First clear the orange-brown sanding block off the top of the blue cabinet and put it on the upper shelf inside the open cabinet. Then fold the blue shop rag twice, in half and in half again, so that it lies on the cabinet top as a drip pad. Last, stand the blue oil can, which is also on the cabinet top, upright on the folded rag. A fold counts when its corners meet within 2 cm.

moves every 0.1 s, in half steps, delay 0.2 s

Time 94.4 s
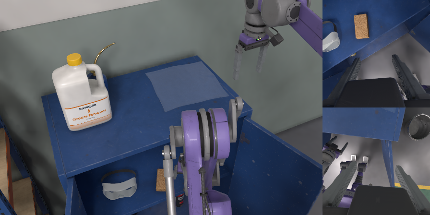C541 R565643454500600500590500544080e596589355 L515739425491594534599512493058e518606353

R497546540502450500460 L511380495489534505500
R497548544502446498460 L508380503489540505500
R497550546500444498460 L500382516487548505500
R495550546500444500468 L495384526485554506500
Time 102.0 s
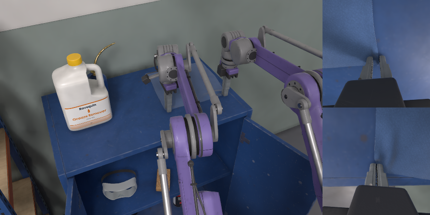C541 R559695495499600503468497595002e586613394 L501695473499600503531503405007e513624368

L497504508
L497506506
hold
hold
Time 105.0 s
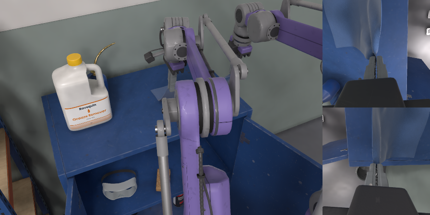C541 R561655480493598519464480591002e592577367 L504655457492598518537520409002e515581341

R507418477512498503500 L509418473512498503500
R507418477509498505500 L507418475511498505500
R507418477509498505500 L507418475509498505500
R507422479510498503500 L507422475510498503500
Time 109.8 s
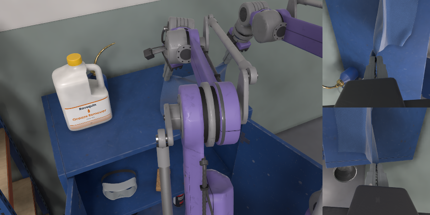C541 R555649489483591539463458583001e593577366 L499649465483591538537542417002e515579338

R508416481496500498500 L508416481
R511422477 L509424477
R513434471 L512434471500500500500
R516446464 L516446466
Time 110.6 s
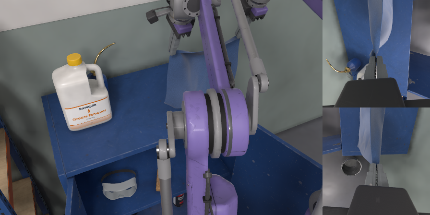C541 R561620477485592535463462584001e595574356 L505619452485593535537538415002e516576330

R519502460 L517500460
R511502475 L511500475
R505500491 L505502489
L502502498
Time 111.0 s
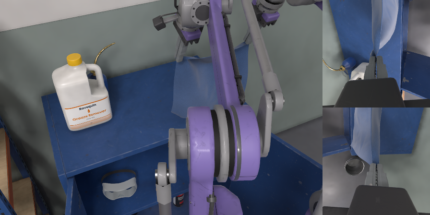C541 R565619466485592535463462584001e598573344 L509619442485592535537538415002e517574317

R500500500
L500500500
hold
hold
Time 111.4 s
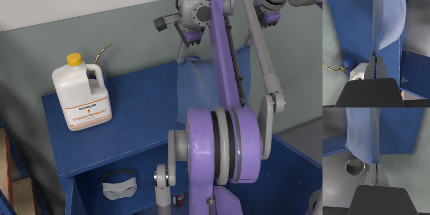C541 R565619466485592535462462584001e599573343 L509619442485593535537538415002e517574317

hold
hold
hold
hold
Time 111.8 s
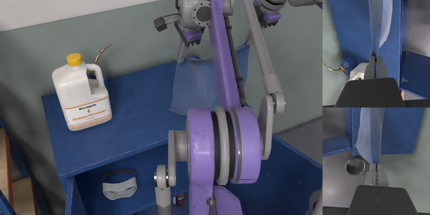C541 R565619466485592535462462584001e599573343 L509619441485593535537538415002e517574317

hold
hold
hold
hold
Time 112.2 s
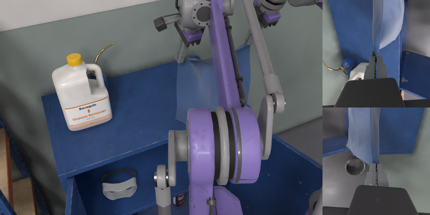C541 R565619466485592535462462584001e599573343 L509619441485593535537538415002e517574317

hold
hold
hold
hold
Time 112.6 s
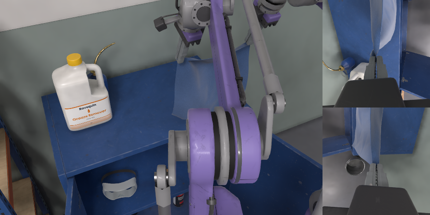C541 R565619466485592535462462584001e599573343 L509619441485593535537538415002e517574317

hold
hold
hold
hold
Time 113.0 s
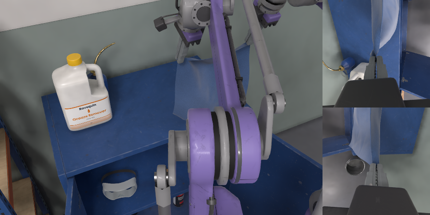C541 R565619466485592535462462584001e599573343 L509619441485593535537538415002e517574317

hold
hold
hold
hold
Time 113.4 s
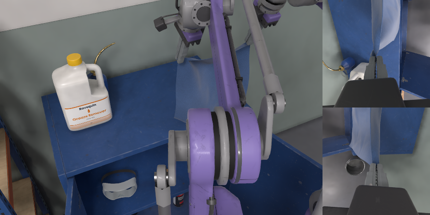C541 R565619466485592535462462584001e599573343 L509619441485593535537538415002e517574317

hold
hold
hold
hold
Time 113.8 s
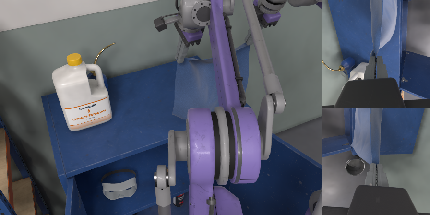C541 R565619466485592535462462584001e599573343 L509619441485593535537538415002e517574317

hold
hold
hold
hold
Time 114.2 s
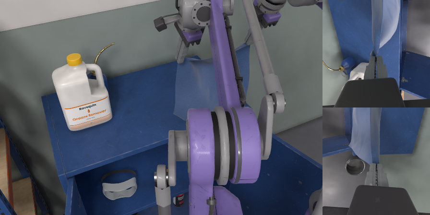C541 R565619466485592535462462584001e599573343 L509619441485593535537538415002e517574317

hold
hold
R503502490 L505500491
R509502479498500500500 L511500477
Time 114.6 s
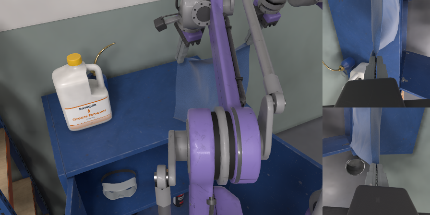C541 R565619466485592535462462584001e599573343 L509619441485593535537538415002e517574317

R519502462 L517502460
R525504447 L523504446498500498500
R525510443 L527510443
R522520450498500500500 L524522449
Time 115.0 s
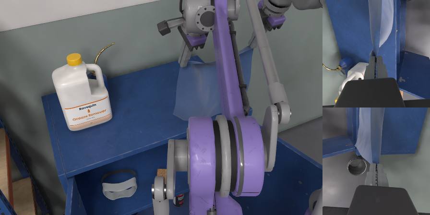C541 R568620460485593535463462585001e599573339 L512620435485593535537538415002e517573312

R516542466 L516542466
R508562481 L508560481
R503574494 L503572494
R498574502 L500576502
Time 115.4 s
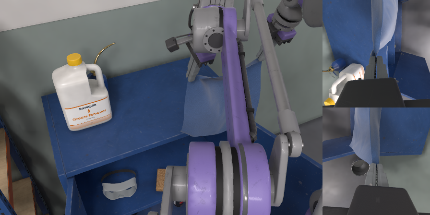C541 R572627450485593534463463585001e601574328 L517626426485593534537537415002e516573302

R492562517 L492562519
R486544537 L484544536
R475524557 L475524555
R469508571 L469508571
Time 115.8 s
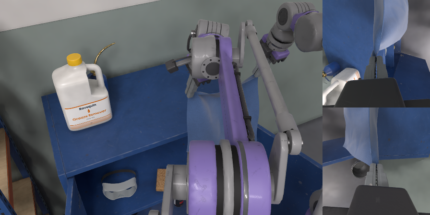C541 R571642453485593534462463585001e601574331 L515642429485593534537537415002e516573305

R467498575 L467498575
R467494571 L467494571
R475488557 L475488557
R481482544 L481482544
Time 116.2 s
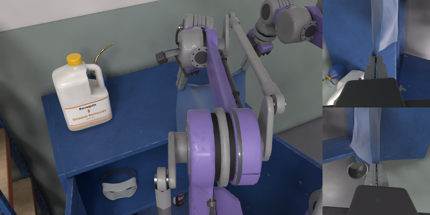C541 R565643467485593533462464585001e599573344 L509643443486593533537536415002e517574316

R486474531 L487474529
R491468521 L491468521
R492466517 L492466517
R492470517 L492470517
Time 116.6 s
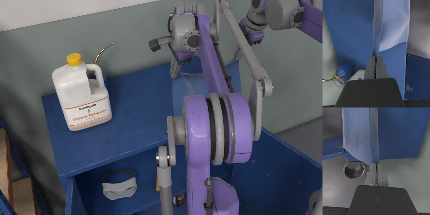C541 R561638476485593534462463585001e596574354 L505638452486593534537537415002e517575326

R489478523 L489478523
R487488529 L486488531
R486502535 L484502536
R483512538 L483514538502500500500
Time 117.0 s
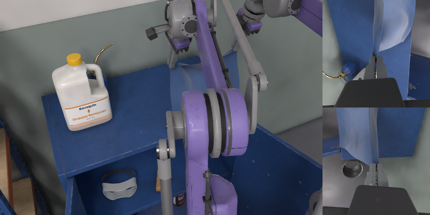C541 R559632481485593534462463585001e595575358 L503632456486593534537537415002e516577330

R483524538502500502500 L486524537
R486532533504500502500 L486532533502500502500
R491530523 L489528523502500502500
R494520515 L492520513
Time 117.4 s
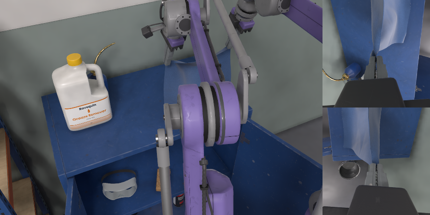C541 R555636489484593534463462585001e592577366 L500636464485593534537537415002e515579338

R497510506 L497510506502500500500
hold
hold
L500500500
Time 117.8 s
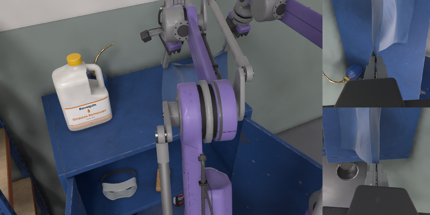C541 R554640492484592535463461584001e592578369 L498640467485592536537539416002e515581341

hold
R500500502
hold
hold
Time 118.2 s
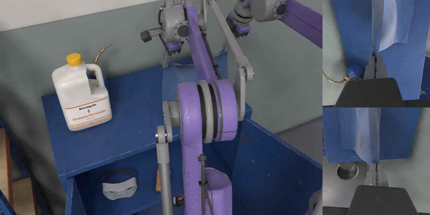C541 R554640492484592535463461584001e592578369 L498640467485592536537539416002e515581341

hold
R497508508500502500500 L497510510
R494522519502502500500 L491522521
R488540535502502500500 L483538540500502500500
R482552546502504500500 L479552554502506500500
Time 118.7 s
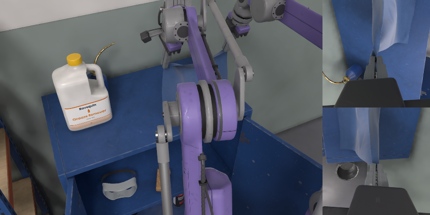C541 R554641493484592536464461585001e591578370 L498641468485592536537539416002e515581342

R480560552502506500500 L476562564504506502500
R480562552504506500500 L476564564504504502500
R482562548504504500500 L477562558502504500500
R487558541504504502500 L482560546504504500500
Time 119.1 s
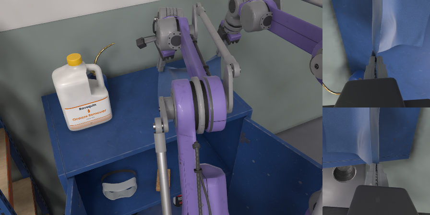C541 R550653503485591538466460585001e589582379 L493653480485591538534541415002e513586352

R496550514506504503500 L492552519506504503500
R506542483506504503500 L503542488506502503500
R515534456508502503500 L515534457508502503500
R521532440508500503500 L521532440508500503500
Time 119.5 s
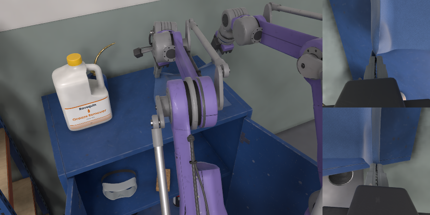C541 R548665509485590541470456585001e586587386 L490666488485590541531543415002e511593360

R522534436510500503500 L524532436510500503500
R521538440510500503500 L523536440510500503500
R521542444510500503500 L521542444509500505500
R518544448512500503500 L518544450511500505500
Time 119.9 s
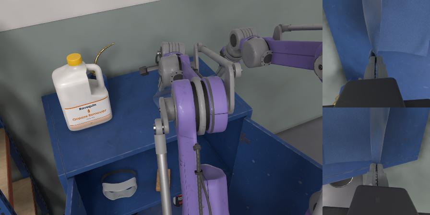C541 R553674495483586549471448581001e590580374 L495674474483586548529551419002e514584348

R515544456510500503500 L515544456510500503500
R514540463508500503500 L515540461508500503500
R511530473506500503500 L509530473506500503500
R506520483504500500500 L506520483
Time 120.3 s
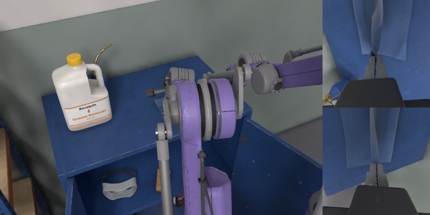C541 R556684485481581555473441576002e591578370 L499684464480581555527559424002e515582343

R503510492 L503510490502500500500
hold
R500500500
hold
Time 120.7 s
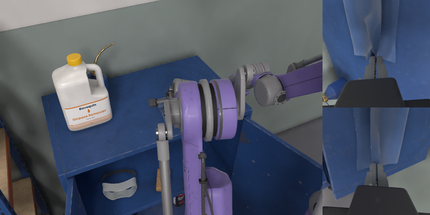C541 R557686482480580557473440575002e591578369 L500686461479580557527560425002e515581343

R500500498 L500502500
R503506492502500502500 L503506494502500500500
R506514487506498503500 L504512486504500502500
R508520483508498503500 L504520482506500503500
R510524481506500503500 L504524482506500503500
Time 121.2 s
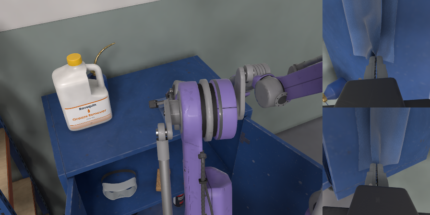C541 R558687481480579558473439575002e591578369 L500687460479579557527561426002e516581342

R508522487 L503522488
R503514494 L503516494
R500508500
hold
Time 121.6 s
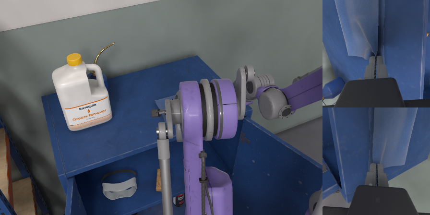C541 R559692478478577560474436572002e591579371 L501692457478577560526564428002e516582344

hold
hold
R500500500500500500515 L500500500502502500515
R500500500502500500512 L500500500502502500512
R500498500 L498500500500500500500
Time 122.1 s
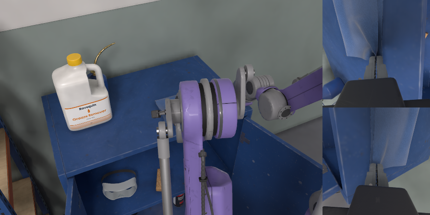C541 R559692478478577560474436572002e591579371 L501692457478577560526564428002e516582344

hold
L500500500
hold
R500498502 L500496502
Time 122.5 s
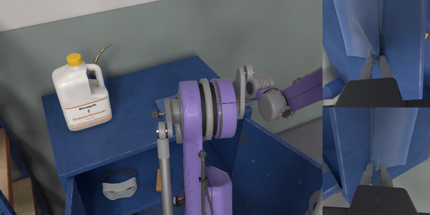C541 R559692478478576561474435572014e591579371 L501692457478577560526564428014e516582344

R500492498 L502492498
R503488492 L503486488
R506482485498502502500 L510480481500498498500
R508476481496506503500 L518476480503494494500
R507478489491518505500 L529476489508484487500
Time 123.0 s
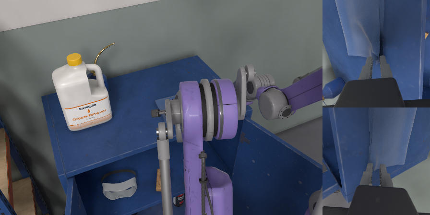C541 R559691478478576561474435572014e592578369 L501690456478577560526564428014e516581342

R503484504485532508507 L544482503513474477507
R497488522478544512500 L554488517516468470500
R494492534474552513500 L559490525518464466500
R494492537474558515500 L561490527518460464500
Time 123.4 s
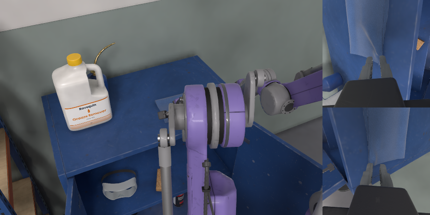C541 R561686475483580558487440579014e593576364 L508686454479576562540564435014e518579337

R494492537472560517500 L561490527518460464500
R494492536472558517500 L561490527518460464500
R492492535472558515500 L561490527519460462500
R492492535472558515500 L561490525519460462500
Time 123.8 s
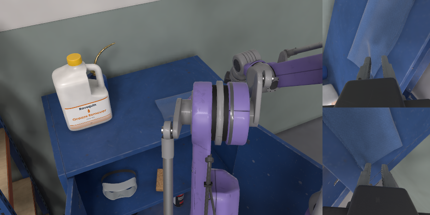C541 R560684483496589545529458586021e590579371 L521683460480572566572557460021e521580339

R490492535474558517500 L561490525518460464500
R490492533474560517500 L561490525518460464500
R490492535472560515500 L561490527518460464500
R488496535474552515500 L559492527518462466500
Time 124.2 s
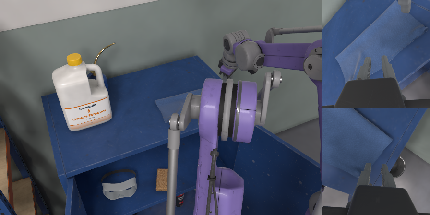C541 R558682491500597526568481571021e586585383 L534681465478569570593537492021e525582343

R488504533478544514500 L559496527518466468500
R488518531485532508500 L555506529513474475500
R490532529493518505500 L549516530508484485500
R491534523 L542526533503492492500
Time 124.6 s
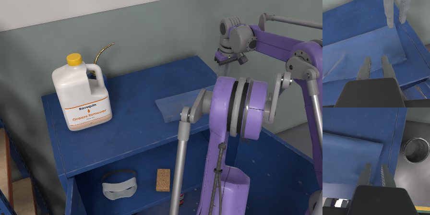C541 R555682499496600506593502537021e584597399 L549680472475564572596508526021e533586350

R494526515 L540530533
R497516508500500500500 L533526526
L522518517
R500500500 L511510509
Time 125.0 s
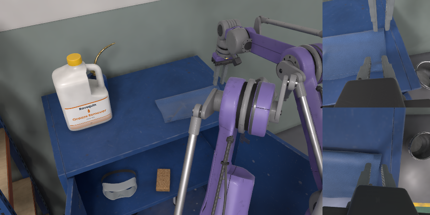C541 R553688503494600504595504532021e583601403 L558684478474564572595503531021e537592356

hold
hold
R500502500 L500502500
R500510502 L500510502
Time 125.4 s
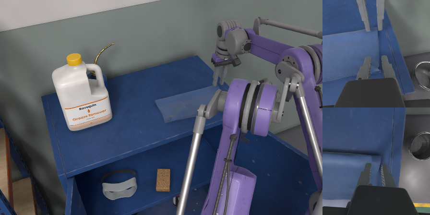C541 R553689504495600504595504532021e583602404 L561687481474564572595503531021e539595359

R499520506500502500500 L500518504
R501524508498504500500 L500524504500502500500
R501522506 L500524504
R500514504 L500514502
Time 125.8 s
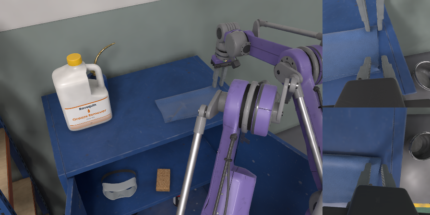C541 R553692505495600504595504530021e582604405 L561691482475564572595503530021e540596361

hold
hold
hold
R500502498 L500502500
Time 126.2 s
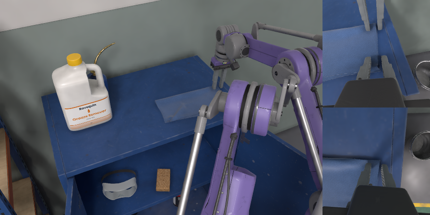C541 R553694505495600504595504530021e582605406 L561692482475564572595503530021e540597362

R502504498 L500504502
R502504498
R500504498 L500502502
R500504498 L500504502
R500504498500500498493 L498504502500500500493
